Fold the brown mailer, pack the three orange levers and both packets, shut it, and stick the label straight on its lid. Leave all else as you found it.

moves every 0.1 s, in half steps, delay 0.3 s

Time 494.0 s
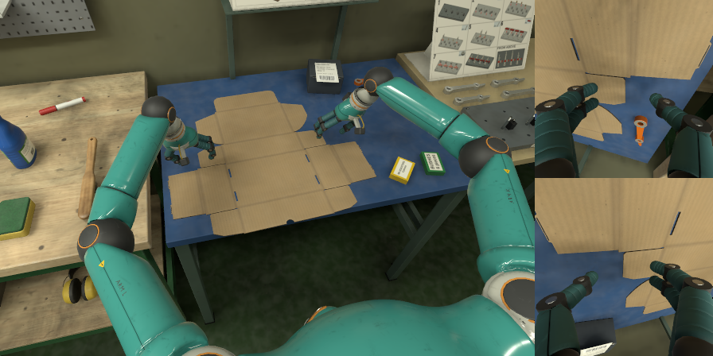C551 R553683441469592522408477467072t500455646i512544647m488544647e615631367 L450683413517594530405523481072t500545645i512456647m488456646e430643323

hold
hold
R505508474497500500500 L507508475t500502501
R513504447 L512502451
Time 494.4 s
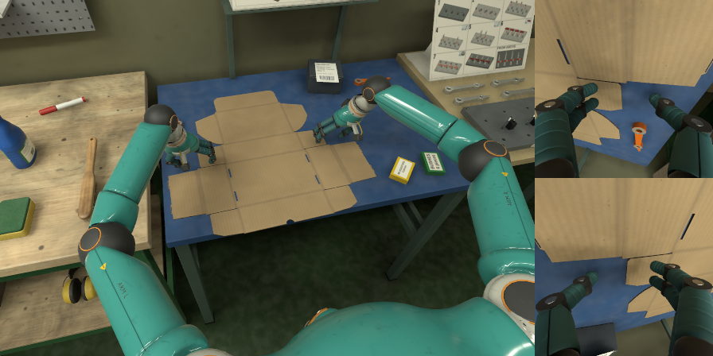C551 R553687441469592524408477467072t500455645i512544647m488544647e615633367 L450687413516594531404522481071t500544645i512456647m488456646e429644323

R519504436494502501500 L514502440
R518504438t500498501 L515502441498502496500t500502501
R515504441494502501500 L514504445t500502501
R517504442494502501500 L513504447
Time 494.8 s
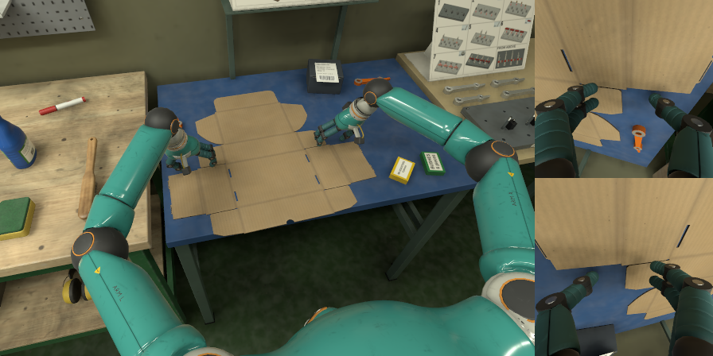C551 R555687434469592523408478467071t500456645i512544647m488544647e624632365 L452687407515594531404522481071t500545645i512456647m488456646e424645317

R517506445494502501500 L513504450
R515506448494502501500e535488481 L512506451t500501500
R513506450 L513506454500502497500
R513506454494502501500t500498500 L511506456
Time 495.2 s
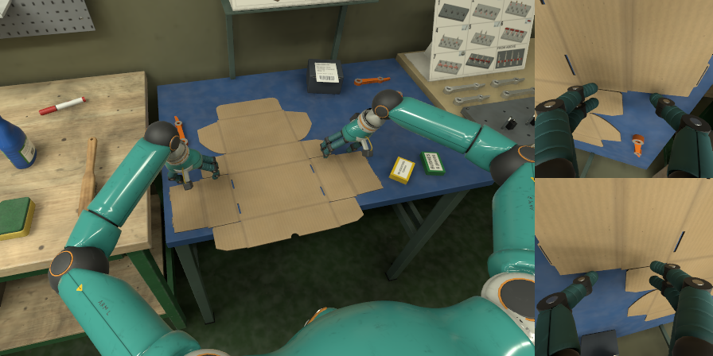C551 R557687424470593522408477468072t500455646i512544647m488544647e631631361 L455687397516594531404523482072t500546646i512456647m488456646e419646311

R513506457 L510506460
R512506461 L510506465
R510506467496502499500 L508506470t500501499
R507506475t500499499 L505506476
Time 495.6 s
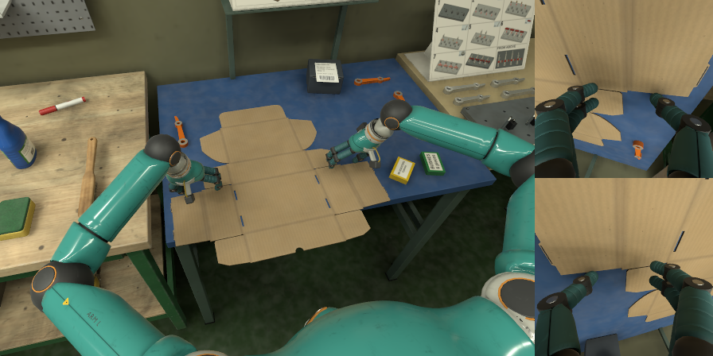C551 R561687413470593521408477470072t500454646i512544647m488544647e640628357 L458686387517593532404523483072t500546646i512456647m488456646e414646304

R504506485 L503506487
L500504493498500499500t500501500
hold
R502504497497500500500
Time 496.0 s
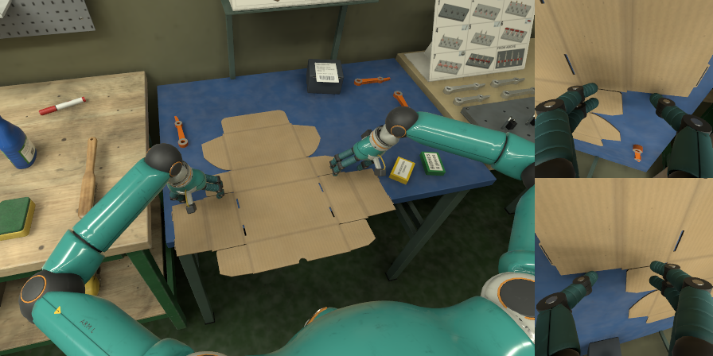C551 R562687407471593520407477471073t500454645i512544647m488544647e642628355 L459687381517593531404523483072t500546645i512456647m488456646e412646301

L501504498498500499500
Rt500500501
hold
R499500502498500503500 L504500495t500500501
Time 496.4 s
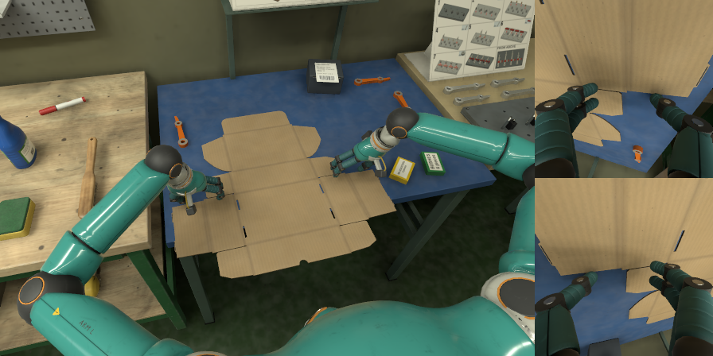C551 R562687407471594519407477471073t500454645i512544647m488544647e642628355 L459687381517593531404523484072t500546645i512456647m488456646e412646301

R497476518495500514500 L526480482497498500500
R493450535489500527500 L554462466496496505500
R492452547486502542500 L579468453497496508500
R489474550484502551500 L594490443495496509500
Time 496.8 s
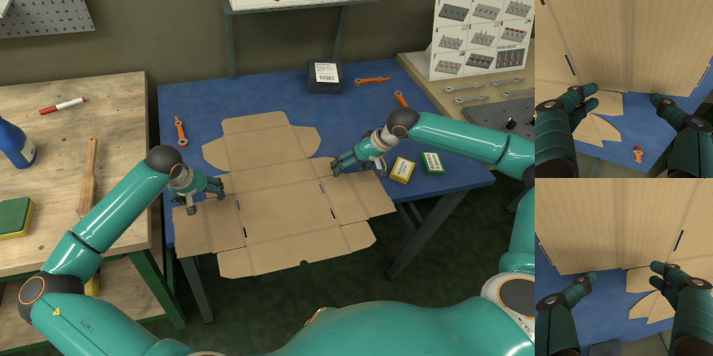C551 R562686407469593518408475471073t500454646i512544647m488544647e642628355 L460686380517594530404523483073t500546645i512456647m488456646e412646301

R487486553483504555500 L601500441493496510500
R484486553482504557500 L601500444494496511500e546500561
R484488553480504555500 L601502441494498511500
R485490552480504555500e462556516 L601502441495498509500e564490567
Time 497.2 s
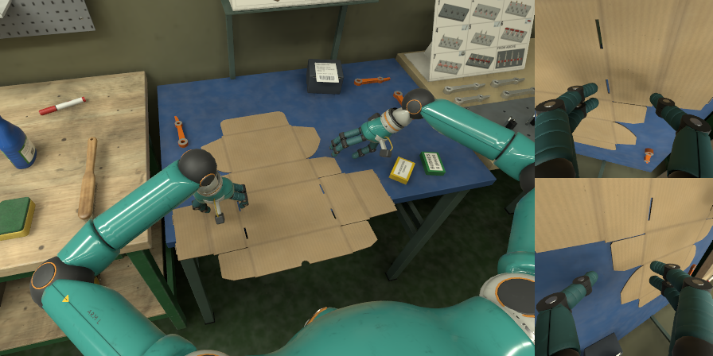C551 R559677418438578508423441478073t500454646i512544647m488544647e642634355 L480681368510596527403516479072t500546646i512456647m488456646e417645310

R484494551483506555500 L601502441494498508500e570468569
R482498547484506551500 L601506441494498508500e578442570
R482516529489504534500 L595520449494498508500e584454562
R484532511495502516500 L581536457495498506500e583492549
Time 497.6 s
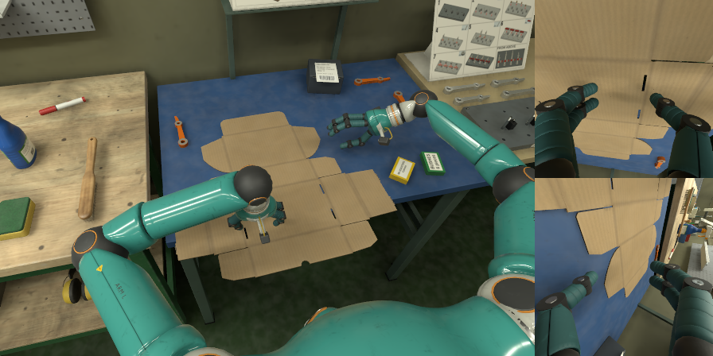C551 R555674428414552502449415489073t500454646i512544647m488544647e636643358 L499682357503597525403509477072t500546646i512456647m488456646e427644320

R489524501 L549538475
L517536491
L500530500
L500528500
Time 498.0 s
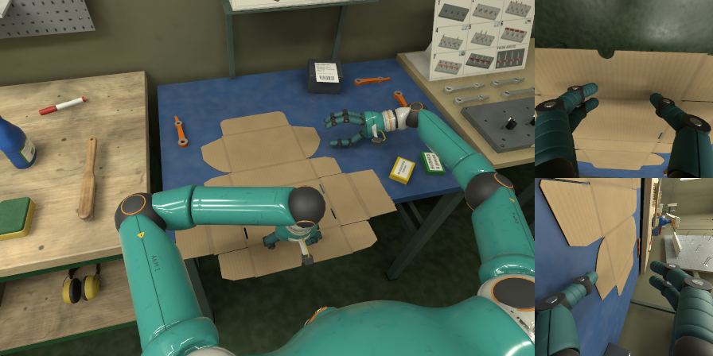C551 R551678433405532501468405496073t500454646i512544647m488544647e626653361 L518688347497598521403502476072t500546646i512456647m488456646e447638335

L500520500t500500499
hold
hold
hold
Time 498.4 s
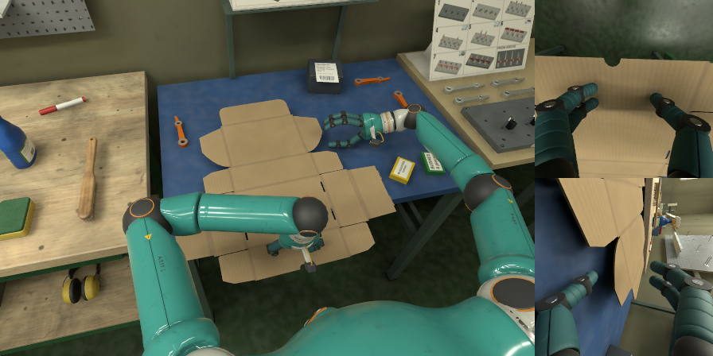C551 R551678433405532501468405496073t500454646i512544647m488544647e626653360 L519693347497598521403503476072t500546646i512456647m488456646e446641334

Lt500499500
hold
R485500496
R457500490
R437500484
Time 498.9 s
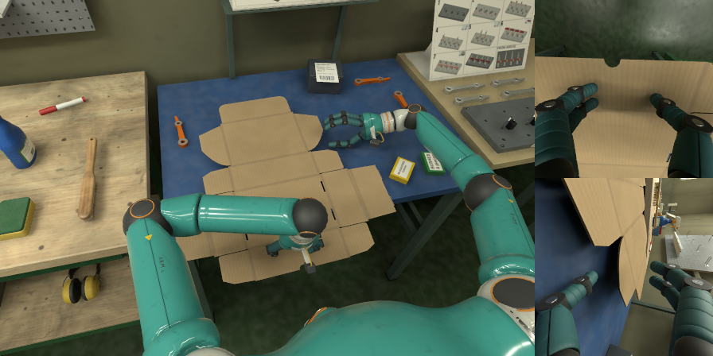C551 R551678433405532501468406496073t500454646i512544647m488544647e626653360 L519693347497598521403503476072t500546645i512456647m488456646e446642334

R431500482 Lt500499501
R431500482
R432500483
R447500487e484500505 L499478512507500500500
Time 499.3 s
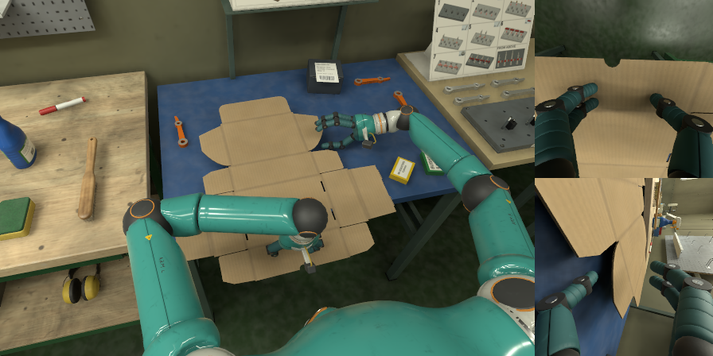C551 R543678431405532501467406496073t500454646i512544647m488544647e625654361 L518693347497598521403503476072t500545645i512456647m488456646e446642334

R474500495e492496504 L496436528522502501500
L492426550540504503500
R501502498t500501500 L492458570555506504500t500501500
L491488584563506503500
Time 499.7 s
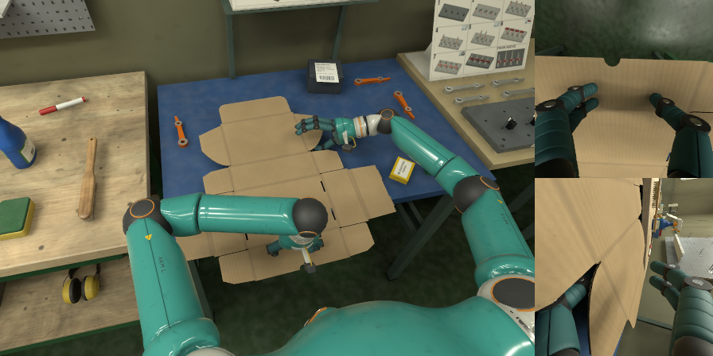C551 R529678427405533501467406496073t500454646i512544647m488544647e621655362 L518690349497597525403503476072t500545646i512456647m488456646e446638335

R500500500 L490500588566508503500
L492510577558508504500
L494528554540506503500
L497542530522502501500
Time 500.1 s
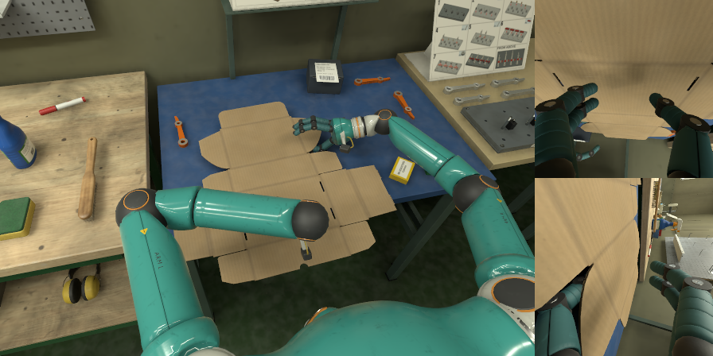C551 R529678427405532501468405496073t500454646i512544647m488544647e621655362 L516681363496582557402508481072t500545646i512456647m488456646e445634334

Rt500501499 L499548514
R500490493512496501500 L501538506e501518498
R503472480530488503500 L500524500
R506460472546484503500 L498520499498502499500t500499500
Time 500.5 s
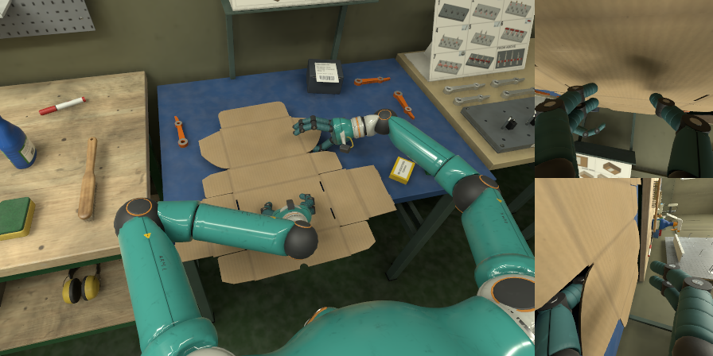C551 R529678427405532501468406496073t500454646i512544647m488544647e621655362 L515687376496561579401510488072t500546646i512456647m488456646e444642333

R508458466552482502500t500503500 Li500499500
R511462463553482503500
R510464460552480505500t500504501e538498484 L500520500t500499500
R512470459550480503500t500505501
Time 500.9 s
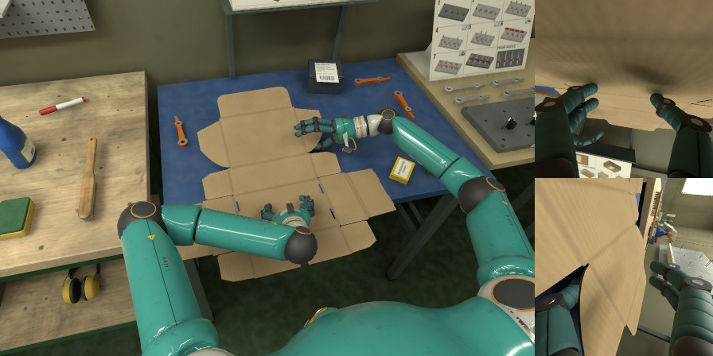C551 R530673422405531501471409470074t500452645i512544647m488544647e627656359 L515688376496559581401510488073t500546645i512456647m488456646e444642333

R513474457552482502500
R514480453552482502500
R515484451553480503500t500505500
R515490451552480505500e531510476 Li500499501
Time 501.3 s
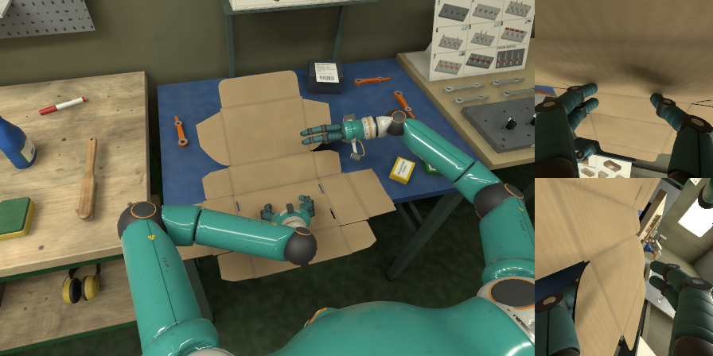C551 R532666415404528499479424439074t500453645i512544647m488544647e633656356 L515689376496559581401510488073t500546645i512456646m488456646e444642333

R517494452550482503500 Lt500498501
R517498452552482502500
R517504452553480503500 Li500498501
R517508452552480502500
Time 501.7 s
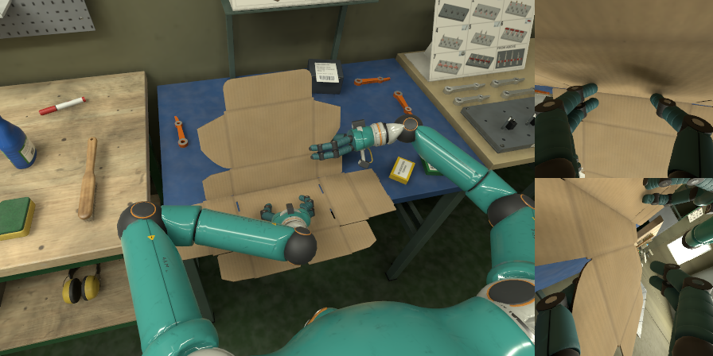C551 R536663403404526496492457410072t500455646i512544647m488544647e642659349 L515688376496559581401510488073t500546645i512456646m488456646e444642333

R518514453553480500500e525514471
R517514452546482500500e525510471
R513514450530488500500t500503500e527508468 Lt500497500
R513516447517492501500e531506466
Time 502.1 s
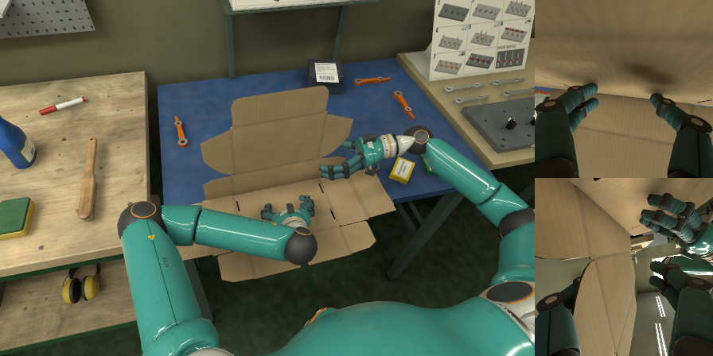C551 R540664392404526493505494400072t500455646i512544647m488544647e648664343 L515688376496559581401510488073t500546645i512456647m488456646e444642333

R511520446
R511528446t500502500 Li500498500
R512532449500500497500 Lt500497501i500498500
R509528462
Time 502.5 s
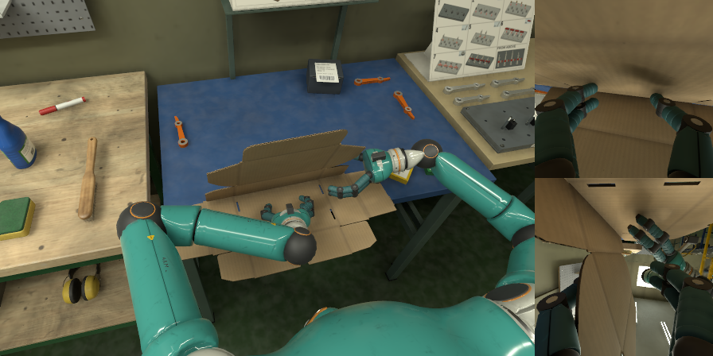C551 R543667382404526491513515402071t500456646i512544647m488544647e654666335 L515689376497559581401510489072t500546645i512456647m488456646e444642333

R505514484t500501500e505510484
hold
hold
Lt500498500
